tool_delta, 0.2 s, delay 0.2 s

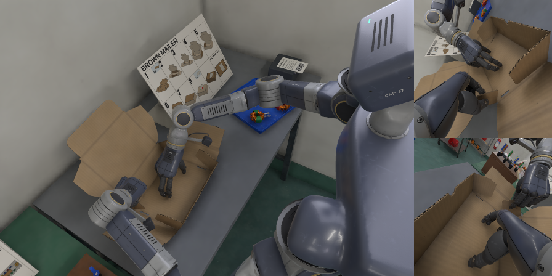R -161 907 596, -2 100 -1, -47 -2 -88, 91, tips 16 -7 124, 23 97 126, 6 100 124, -10 41 65, -21 39 58. L -278 854 496, -32 93 17, -42 2 -91, 0, tips 14 -41 123, 19 -53 125, 6 -45 63, -10 -41 57, -22 -42 51. Base. Camera 922, -4 75 66, 100 6 0

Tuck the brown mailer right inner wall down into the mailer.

R502496518502501499485t499504501i500500500m500498501r500500500l501500499 L540501522501483501500t506482493i501519491m500500500r500498499l500500500 B500500500
